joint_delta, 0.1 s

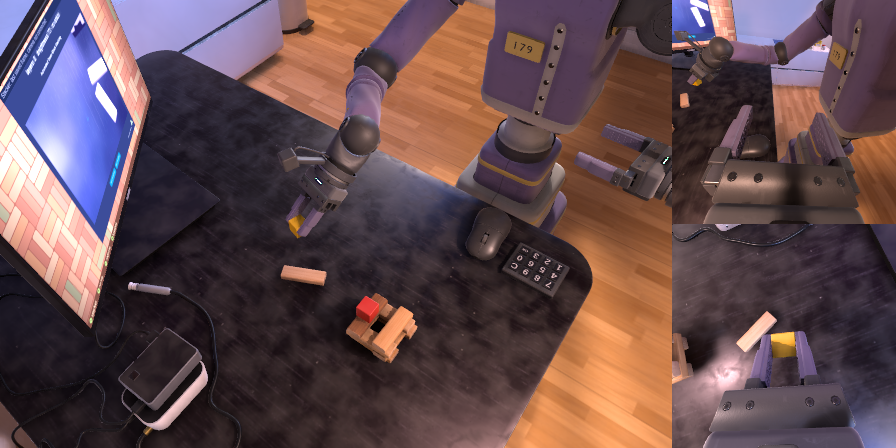R joints 41 27 -37 90 6 -71 -129, 514 -185 816, 71 -19 -68, -26 -96 0, 24. L joints 19 93 -38 116 -5 70 -116, 241 159 967, -12 -99 -7, -99 12 -1, 68. Torso joints 297. Camera 861 208 1459, -46 -42 -78, -62 78 -5

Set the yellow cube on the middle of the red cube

R555428478465498479464476 L500503500501502500499500
